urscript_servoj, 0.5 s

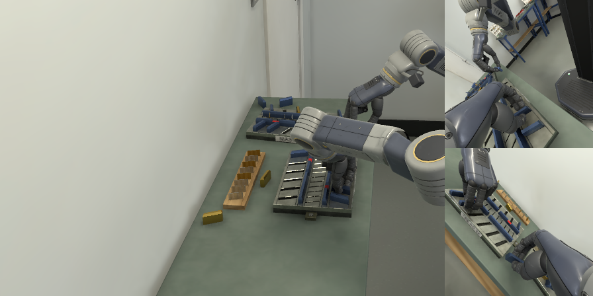R joints 72 19 -112 130 -4 -87 29, 368 -79 77, 8 -2 -100, 96 26 7, 5, tips 15 36 124, 24 56 125, 6 57 125, -10 43 56, -22 42 51. L joints 55 67 -99 89 108 -69 -82, 400 132 38, 0 -9 -100, 31 95 -9, 12, tips 15 -34 124, 23 -61 125, 7 -62 126, -10 -43 57, -22 -41 52. Torso joints 646. Base. Camera 305 1344 759, 26 -85 -45, -97 -25 -8
servoj([1.2626, 0.3363, -1.9467, 2.2697, -0.0704, -1.5192, 0.5121]) # right
rq_move(241) # right
set_thumb([0.015, 0.036, 0.124]) # right
set_index([0.024, 0.056, 0.125]) # right
set_middle([0.006, 0.057, 0.125]) # right
set_ring([-0.010, 0.043, 0.056]) # right
set_little([-0.022, 0.042, 0.051]) # right
servoj([0.9670, 1.1648, -1.7225, 1.5584, 1.8885, -1.2119, -1.4314]) # left
rq_move(222) # left
set_thumb([0.015, -0.034, 0.124]) # left
set_index([0.023, -0.061, 0.125]) # left
set_middle([0.007, -0.062, 0.126]) # left
set_ring([-0.010, -0.043, 0.057]) # left
set_little([-0.022, -0.041, 0.052]) # left
set_torso([0.646])
set_base([0.000, 0.000, 0.0000])

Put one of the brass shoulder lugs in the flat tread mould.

servoj([1.1550, 0.4330, -1.7450, 2.2090, 0.2759, -1.3710, 0.1645]) # right
rq_move(255) # right
set_thumb([0.016, 0.047, 0.121]) # right
set_index([0.023, 0.051, 0.123]) # right
set_middle([0.006, 0.052, 0.123]) # right
servoj([0.9691, 1.2389, -1.6383, 1.4979, 1.9528, -1.2273, -1.3872]) # left
rq_move(203) # left
set_thumb([0.014, -0.030, 0.125]) # left
set_index([0.023, -0.063, 0.126]) # left
set_middle([0.007, -0.064, 0.126]) # left
set_ring([-0.010, -0.042, 0.064]) # left
set_little([-0.022, -0.040, 0.057]) # left
set_torso([0.648])
